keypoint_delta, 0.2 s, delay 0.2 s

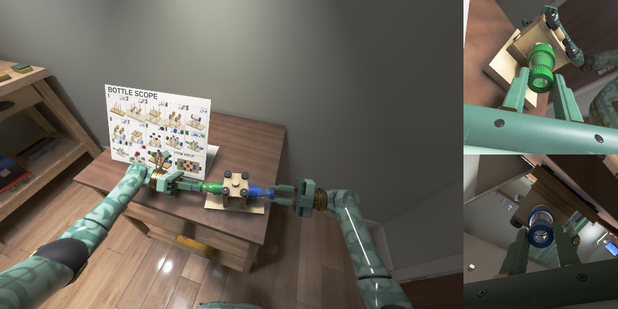R 134 507 289, -98 7 18, -7 76 -64, 31. L -110 507 316, 98 8 -16, -7 -65 -76, 31. Base. Head 3 48. Camera 1333, 0 74 67, 100 0 0

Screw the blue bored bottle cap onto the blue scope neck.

R499499503500519501498488487 L501498496501518503502488511 B500500500
